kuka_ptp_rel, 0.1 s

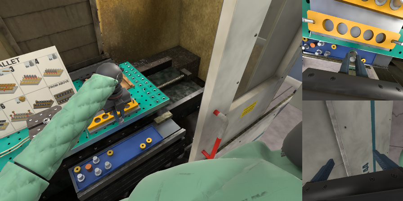R joints -28 53 -54 113 -69 -50 16, 240 -275 724, 81 8 -58, -57 -10 -81, 110. L joints 35 51 -52 116 58 -95 57, 634 269 1010, 0 0 -100, 8 -100 0, 16. Torso joints 930. Base. Camera 135 370 1568, 64 -32 -70, -49 -87 -4

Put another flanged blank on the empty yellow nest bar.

L: PTP_REL {A1 1.39, A2 -1.74, A3 -0.12, A4 -1.41, A5 0.04, A6 -1.09, A7 -0.04}
L: GRIP(0.4)
